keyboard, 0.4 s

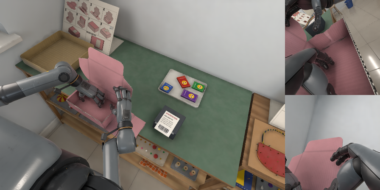R -87 636 437, -44 37 82, 29 -81 52, 74, tips 17 2 124, 28 92 125, 6 93 125, -17 92 121. L -219 756 485, 2 100 0, -97 1 24, 84, tips 17 4 123, 28 -96 125, 6 -95 124, -17 -97 121. Base. Camera 773, 6 81 58, 100 -7 0

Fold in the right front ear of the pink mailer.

R> d30 f3 w6 z2 L> x1
